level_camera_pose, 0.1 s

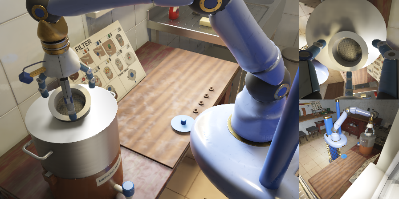R -214 459 597, 0 100 7, -29 -7 95, 125, tips 0 -71 146, 61 35 147, -61 36 147. Base. Camera 805, -1 62 79, 100 1 0
R446615399500600507471493595125t500500500i500500500m500500500 B500500500

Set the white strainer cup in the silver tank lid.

R447614399500600507470493595126
